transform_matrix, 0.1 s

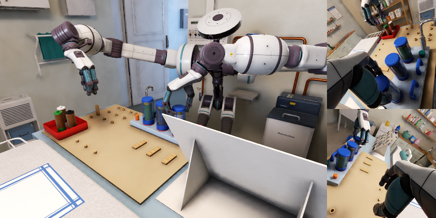R 790 -435 232, 0 0 -100, 47 88 0, 55, tips 21 21 153, 30 96 155, 6 95 155. L 714 -49 157, 1 -1 -100, -52 85 -1, 46, tips 29 -24 153, 29 -92 155, 5 -88 154. Base. Camera 1444 192 479, -85 -36 -38, -38 92 -2
right matrix: -0.881 0.473 0.002 0.790 0.473 0.881 0.004 -0.435 0.000 0.005 -1.000 0.232; gripper: 0.055; thumb: 0.021 0.021 0.153; index: 0.030 0.096 0.155; middle: 0.006 0.095 0.155
left matrix: -0.855 -0.519 0.005 0.714 -0.519 0.855 -0.005 -0.049 -0.002 -0.007 -1.000 0.157; gripper: 0.046; thumb: 0.029 -0.024 0.153; index: 0.029 -0.092 0.155; middle: 0.005 -0.088 0.154
base: 0.000 0.000 0.000

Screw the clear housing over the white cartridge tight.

right matrix: -0.881 0.473 0.002 0.791 0.473 0.881 0.004 -0.435 0.000 0.004 -1.000 0.231; thumb: 0.021 0.020 0.153
left matrix: -0.826 -0.563 -0.001 0.713 -0.563 0.826 0.001 -0.050 0.000 0.001 -1.000 0.157; gripper: 0.031; thumb: 0.023 -0.044 0.149; index: 0.031 -0.077 0.152; middle: 0.006 -0.082 0.152
